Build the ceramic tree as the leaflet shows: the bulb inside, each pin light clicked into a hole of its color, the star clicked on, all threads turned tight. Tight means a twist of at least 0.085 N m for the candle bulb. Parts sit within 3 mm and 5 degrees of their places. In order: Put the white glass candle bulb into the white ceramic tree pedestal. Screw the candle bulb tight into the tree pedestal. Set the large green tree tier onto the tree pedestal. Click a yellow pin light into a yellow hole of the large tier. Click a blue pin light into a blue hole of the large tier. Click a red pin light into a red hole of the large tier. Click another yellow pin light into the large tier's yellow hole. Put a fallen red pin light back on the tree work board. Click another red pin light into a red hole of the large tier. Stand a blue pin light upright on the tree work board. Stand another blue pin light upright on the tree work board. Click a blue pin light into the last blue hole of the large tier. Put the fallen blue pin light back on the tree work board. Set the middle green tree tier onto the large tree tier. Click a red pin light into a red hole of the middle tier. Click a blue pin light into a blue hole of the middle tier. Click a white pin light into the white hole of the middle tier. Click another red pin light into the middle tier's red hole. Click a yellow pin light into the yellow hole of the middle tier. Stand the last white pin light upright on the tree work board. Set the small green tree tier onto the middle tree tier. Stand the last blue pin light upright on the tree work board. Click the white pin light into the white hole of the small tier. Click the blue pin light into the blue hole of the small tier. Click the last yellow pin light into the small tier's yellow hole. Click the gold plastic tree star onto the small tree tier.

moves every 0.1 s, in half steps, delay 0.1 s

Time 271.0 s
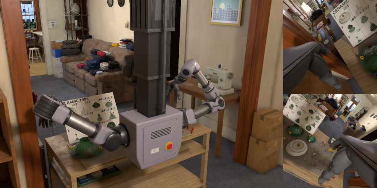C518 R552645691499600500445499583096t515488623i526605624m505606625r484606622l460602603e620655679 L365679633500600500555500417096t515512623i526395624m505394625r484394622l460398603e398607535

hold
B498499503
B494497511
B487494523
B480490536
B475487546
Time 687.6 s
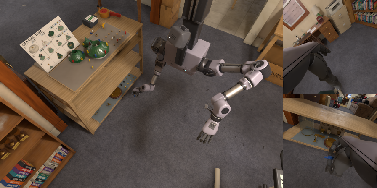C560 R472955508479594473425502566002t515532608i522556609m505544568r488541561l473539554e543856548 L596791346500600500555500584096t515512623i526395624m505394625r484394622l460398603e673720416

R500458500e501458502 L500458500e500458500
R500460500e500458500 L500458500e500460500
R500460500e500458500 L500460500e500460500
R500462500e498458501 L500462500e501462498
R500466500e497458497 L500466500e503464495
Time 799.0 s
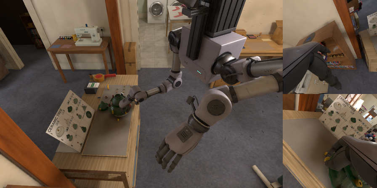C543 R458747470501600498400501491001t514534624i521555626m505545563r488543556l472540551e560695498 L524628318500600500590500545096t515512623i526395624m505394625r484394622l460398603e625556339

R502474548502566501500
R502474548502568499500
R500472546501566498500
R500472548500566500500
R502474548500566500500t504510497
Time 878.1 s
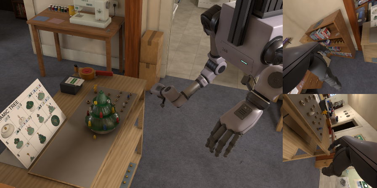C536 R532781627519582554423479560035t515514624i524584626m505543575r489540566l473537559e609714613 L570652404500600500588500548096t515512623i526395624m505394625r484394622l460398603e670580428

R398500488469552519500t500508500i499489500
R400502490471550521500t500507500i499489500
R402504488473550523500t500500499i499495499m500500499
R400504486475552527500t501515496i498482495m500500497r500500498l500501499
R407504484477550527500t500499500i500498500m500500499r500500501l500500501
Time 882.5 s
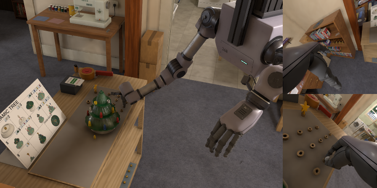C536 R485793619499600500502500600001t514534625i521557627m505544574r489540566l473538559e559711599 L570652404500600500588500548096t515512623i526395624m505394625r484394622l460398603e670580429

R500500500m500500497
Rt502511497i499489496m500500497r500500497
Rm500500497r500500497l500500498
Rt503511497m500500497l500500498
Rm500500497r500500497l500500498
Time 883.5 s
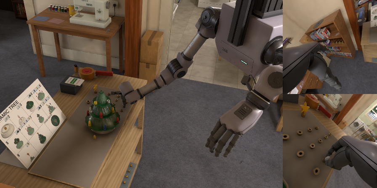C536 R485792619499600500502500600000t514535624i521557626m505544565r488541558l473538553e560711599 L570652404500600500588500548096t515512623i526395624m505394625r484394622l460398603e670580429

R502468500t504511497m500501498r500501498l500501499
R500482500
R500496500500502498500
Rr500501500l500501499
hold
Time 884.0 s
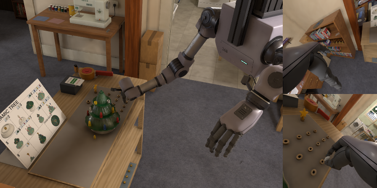C536 R485786619500600500502500600000t514535624i521557626m505545563r488542556l472539552e562711602 L570652404500600500588500548096t515512623i526395624m505394625r484394622l460398603e670580429

R504492492500498500500
R509474474
R512458454502496500500
R511444436502494502500
R505434420500492502500
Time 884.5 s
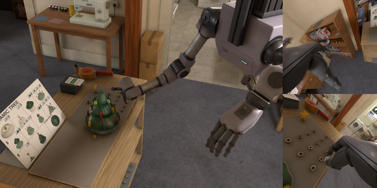C536 R486779612499600501500499600000t514535624i521557626m505545563r488543556l472540551e566713600 L570652404500600500588500548096t515512623i526395624m505394625r484394622l460398603e670580429

R496422406500490502500
R482414401500490500500
R470412407500490500500
R455410414500490500500
R445414424500492502500
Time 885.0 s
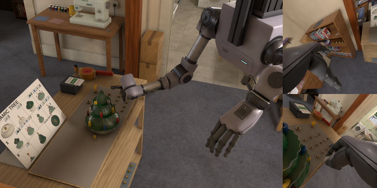C536 R484760591498600500493499600000t514535624i521557626m505545563r488543556l472540551e565714588 L570652404500600500588500548096t515512623i526395624m505394625r484394622l460398603e670580429

R440424438500492502500
R442434448500492502500
R447452462500494500500
R457474474500496500500
R469488485
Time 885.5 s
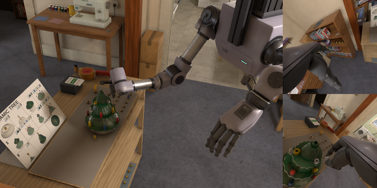C536 R468741575497600500485499599000t514535624i521557626m505545563r488543556l472540551e550704573 L570652404500600500588500548096t515512623i526395624m505394625r484394622l460398603e670580429

hold
hold
hold
hold
hold
hold
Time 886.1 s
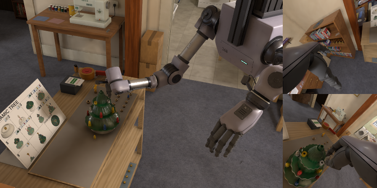C536 R465740574497600500485499599000t514535624i521557626m505545563r488543556l472540551e549703572 L570652404500600500588500548096t515512623i526395624m505394625r484394622l460398603e670580429

R498510496t505514495i499486494
R498518492t505515495i499485494
R500520492
R500518496t504515495
R500516498
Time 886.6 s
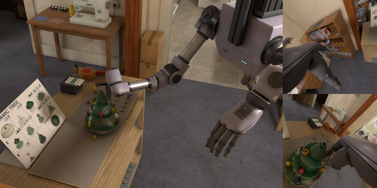C536 R465744572497600500485499599000t515536624i521557626m505545563r488543556l472540551e549703571 L570652404500600500588500548096t515512623i526395624m505394625r484394622l460398603e670580429

R500512500
hold
hold
hold
R500506500
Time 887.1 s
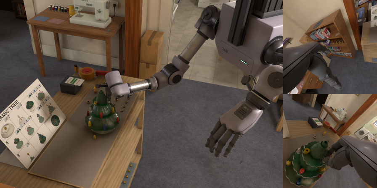C536 R465745572497600500485499599000t515536624i521557626m505545563r488543556l472540551e549703571 L570652404500600500588500548096t515512623i526395624m505394625r484394622l460398603e670580429

R500508500
R500508500
R500508502
R500510502
R500512502
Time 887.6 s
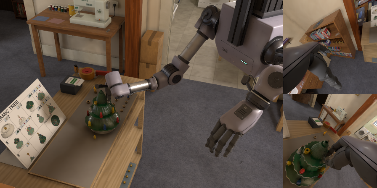C536 R465746572496600500485499599000t514536624i521557626m505545563r488543556l472540551e549703571 L570652404500600500588500548096t515512623i526395624m505394625r484394622l460398603e670580429

R500512500
R500510500
R502510500
R502510502
hold
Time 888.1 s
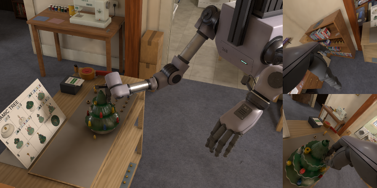C536 R465747572496600500485499599000t514536624i521556626m505545563r488543556l472540551e549703571 L569652404500600500588500548096t515512623i526395624m505394625r484394622l460398603e670580429

hold
R502506500
R502502500
R502500500
R502500500
R502500500
hold
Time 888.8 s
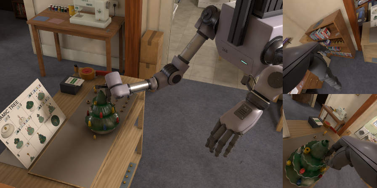C536 R465747572497600500485499599000t514536624i521557626m505545563r488543556l472540551e549703571 L570652404500600500588500548096t515512623i526395624m505394625r484394622l460398603e670580429

hold
Rt504511497i499488496
Rt501504499i499496499
Rt500499500i500501500
hold
Rt500499500
Ri500501500
Rt500497500i500503500
Rt501493499i501507499m500499503r500499503l500499502
Rt501492500i501508500m500499507r500498506l500499504
Rt501495500i501505500m500498507r500497507l500499504
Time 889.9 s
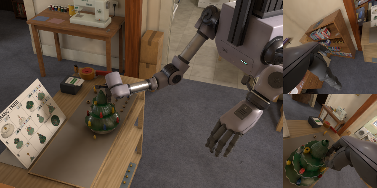C536 R465747572497600500485499599009t514530624i522563625m505544564r488542558l472540552e549703571 L570652404500600500588500548096t515512623i526395624m505394625r484394622l460398603e670580429

Rm500500506r500499506l500499505
Rm500500505r500500504l500499504
R502498500l500499504
R510486506500496500500
R521480517500490500500r500500501
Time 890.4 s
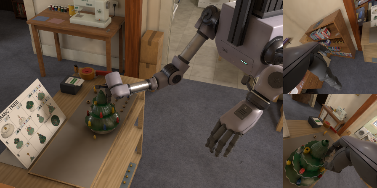C536 R465747572497600500485499599014t515526624i522566626m505543573r489540565l473538558e549703571 L570652404500600500588500548096t515512623i526395624m505394625r484394622l460398603e670580429

R539496538500476500500m500500501
R552522556500464500500
R561546572502454498500
R559554582502448498500
R558562592500442498500
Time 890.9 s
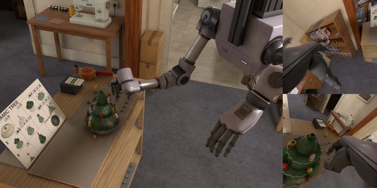C536 R477750585497600500457499590014t515526624i522566626m505543574r489540566l473538559e569715591 L570651404500600500588500548096t515512623i526395624m505394625r484394622l460398603e670580429

R552562596500442500500
R542562598500442500500
R534562601500442498500
R528562609500442498500
R522562613500442500500
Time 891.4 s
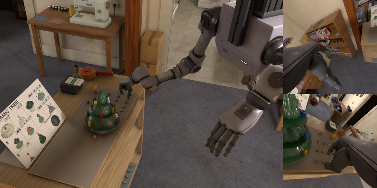C536 R488765608499600500420499561014t515526624i522566626m505543574r489540566l473538559e585712622 L570652404500600500588500548096t515512623i526395624m505394625r484394622l460398603e670580428

R514560609500444500500
R504554600500448500500
R498548590500454500500
R495542574500464500500
R492540552500474502500
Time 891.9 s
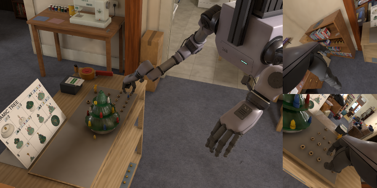C536 R491779634500600501401500516014t515526624i522566626m505543574r489540566l473538559e587697648 L570652404500600500588500548096t515512623i526395624m505394625r484394622l460398603e670580429

R491536532500484502500
R495522514500492500500
hold
hold
hold
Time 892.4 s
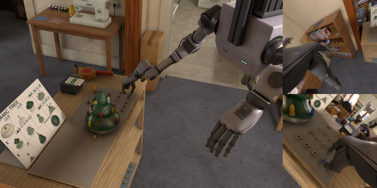C536 R490786642500600500400500502014t515526624i522566626m505543574r489540566l473538559e584697647 L570652404500600500588500548096t515512623i526395624m505394625r484394622l460398603e670580429

hold
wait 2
R500516500
R500532502
R500536500
R500528500
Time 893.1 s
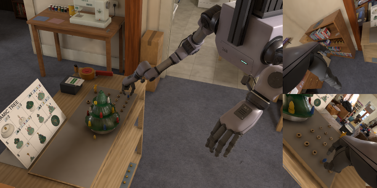C536 R490790642500600500400500502014t515526624i522566626m505543574r489540566l473538559e583699644 L570652404500600500588500548096t515512623i526395624m505394625r484394622l460398603e670580429

R500514500
R500506500
hold
hold
hold
hold
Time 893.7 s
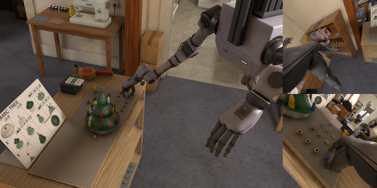C536 R489793642500600501400500502014t515526624i522566626m505543574r489540566l473538559e582701641 L570652404500600500588500548096t515512623i526395624m505394625r484394622l460398603e670580429

hold
Rt500504500i500496500
Rt500505500i500494500
Rt500505500
Rt500504500i500494500
Rt500504500i500494500
Rt500504500i500494500
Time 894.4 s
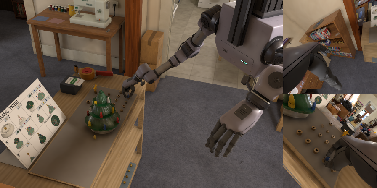C536 R489793642500600501400500502003t515533624i521558626m505543574r489540566l473538559e582701641 L570652404500600500588500548096t515512623i526395624m505394625r484394622l460398603e670580429

Rt500504500i500493500
Rt500503499i499495498
Rt501508497i499492496m500500497r500500498l500500498
Rt501511496i499490495r500500497
Rm500500497l500500497
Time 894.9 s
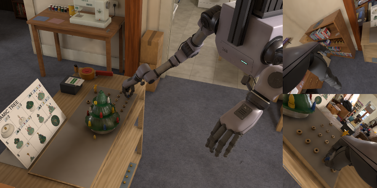C536 R490793642500600501400500502001t514534624i521556626m505543572r489540564l473538558e582701641 L570652404500600500588500548096t515512623i526395624m505394625r484394622l460398603e670580429

Rt502511497i499489496m500500497r500500497
Rm500500497r500500497l500500498
Rm500500497l500500498
Rt503507498i499492497m500500497r500500497l500500498
R500492500t503504499i500495498m500500497l500501498
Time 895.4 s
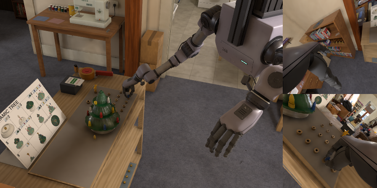C536 R489793642500600501400500502000t514534624i521556626m505543568r489540560l473538554e582701641 L570652404500600500588500548096t515512623i526395624m505394625r484394622l460398603e670580429

R500482502t503505499m500501498r500501498
R500470502m500501500r500501500l500501500
R500462500
R500466498
hold
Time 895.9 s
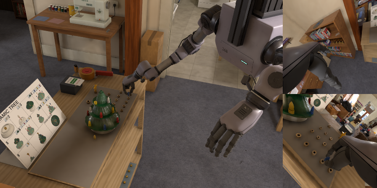C536 R490786642500600501400500502002t515533624i521556626m505544567r488542559l473539554e584697647 L570652404500600500588500548096t515512623i526395624m505394625r484394622l460398603e670580429

Ri499493498r500500501
R500500500
Rt501507498
Rr500500499
R498498498
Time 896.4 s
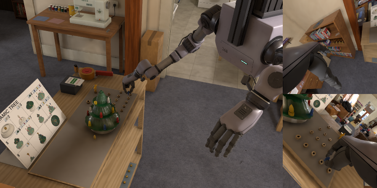C536 R490786642500600501400500502002t515534624i521556626m505544567r488542560l473539554e584697648 L570652404500600500588500548096t515512623i526395624m505394625r484394622l460398603e670580429

R491484486500496500500m500500499l500500499
R477466471500490500500t502507498i499492497
R464454455500482500500
R454446440500478500500t502508498m500500499r500501499
R447438426500474500500
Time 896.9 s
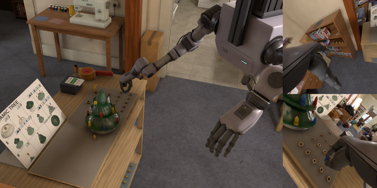C536 R484779635500600501400500493002t515534624i521556626m505544566r488542559l473539553e582695649 L570652404500600500588500548096t515512623i526395624m505394625r484394622l460398603e670580429

R443432418500472500500m500500499
R439430414500470500500i499492497r500500499l500501499
R436426409500468500500t502509498m500500499
R435426411500468498500i499491497r500500499
R437424411500468498500m500501499l500500499
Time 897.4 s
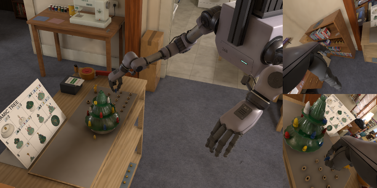C536 R469761613499600501406500467001t515534624i521556626m505544565r488542557l472540552e570696644 L570652404500600500588500548096t515512623i526395624m505394625r484394622l460398603e670579429

R439428414498470500500t502510497i499489496m500501499r500501499
R443434416498470500500
R449444426500474500500t502511497m500500499
R456454438500480500500
R464470451500484500500
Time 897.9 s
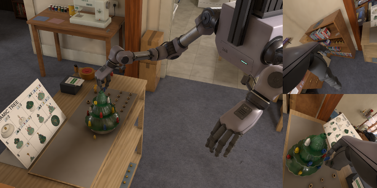C536 R454744592499600501417500444001t515534624i521556626m505545563r488543556l472540551e554698629 L570652404500600500588500548096t515512623i526395624m505394625r484394622l460398603e670579429

R473486467500490500500
R487496481500494500500
hold
hold
R500500500
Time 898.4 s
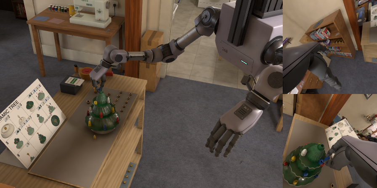C536 R450741586500600501421500438001t514534624i521556626m505545563r488543556l472540551e547698620 L570652404500600500588500548096t515512623i526395624m505394625r484394622l460398603e670580429

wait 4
R502510500t504514496i499485494
R506518500t504515495
R506520498
R504518500i499485493r500500499
R500512500
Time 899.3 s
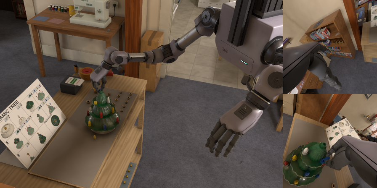C536 R451744586500600501421500439001t515535624i521556626m505545563r488543556l472540551e548699619 L570652404500600500588500548096t515512623i526395624m505394625r484394622l460398603e670580429

R500510500
hold
hold
hold
R502506498
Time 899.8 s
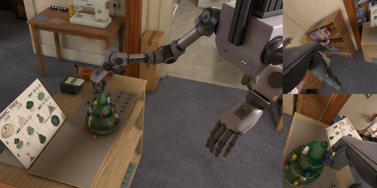C536 R450745586499600501421500439001t515535624i521555625m505545563r488543555l472540551e548700619 L570652404500600500588500548096t515512623i526395624m505394625r484394622l460398603e670580429

R502508498
R504508498
R504510496
R504510496
R504512496
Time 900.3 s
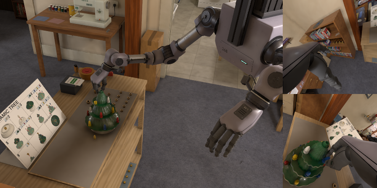C536 R451746585499600501421500439001t514534624i521555625m505545563r488543555l472540551e548700618 L569652404500600500588500548096t515512623i526395624m505394625r484394622l460398603e670580429

hold
R502510498
R502510498
hold
hold
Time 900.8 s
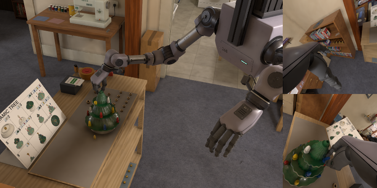C536 R451747585499600501421500439001t514534624i521555625m505545563r488543555l472540551e548700618 L569652404500600500588500548096t515512623i526395624m505394625r484394622l460398603e670580429

R502504498
R502500498
R500498500
R500498502
hold
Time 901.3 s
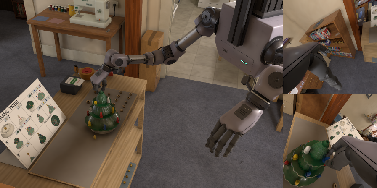C536 R451747585500600501421500439001t514534624i521555625m505545563r488543555l472540551e548700618 L570652404500600500588500548096t515512623i526395624m505394625r484394622l460398603e670580429

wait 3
Rt503512496i499489496
Rt501504499i500496499
Rt500499500i500501500
hold
Rt500499500
Rt500499500i500500499
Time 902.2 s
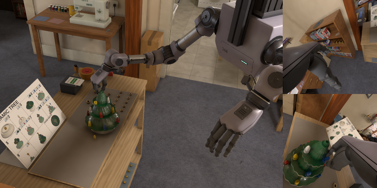C536 R451747586499600501421500439004t514532624i521557626m505545563r488543555l472540551e548700618 L570652404500600500588500548096t515512623i526395624m505394625r484394622l460398603e670580429

Rt500497500i500503500
Rt501493500i501509500m500499503r500499503l500499502
Ri501509500m500500506r500497506l500499504
Rt501497500m500500506r500498507l501498505
Ri500502500m500500506r500498506l500499505
Rt500501500m500499505r500499505l500499504
